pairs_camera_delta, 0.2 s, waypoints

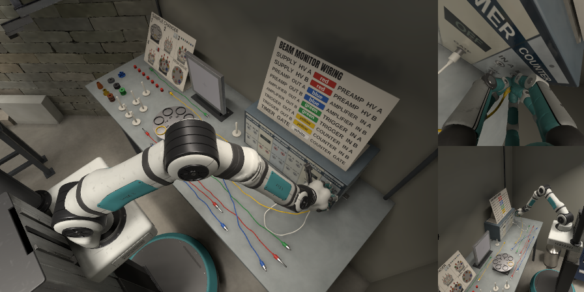R 393 176 952, 70 9 71, 48 67 -56, 6, tips 0 -10 145, 10 -4 145, 4 6 144, -5 15 148, -12 -8 147. Base. Camera 1064, -7 -56 -82

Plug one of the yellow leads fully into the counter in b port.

position x=+3 y=-3 z=+0 rotation rx=+0.1 ry=+0.1 rz=-0.1 grip=-6 thumb thumb_x=+0 thumb_y=+5 thumb_z=-2 index index_x=-8 index_y=+3 index_z=-5 middle middle_x=-2 middle_y=-4 middle_z=-3 ring ring_x=+3 ring_y=-14 ring_z=-6 little little_x=+11 little_y=+7 little_z=-6 | base forward=+0 left=+0 turn_left=+0.0
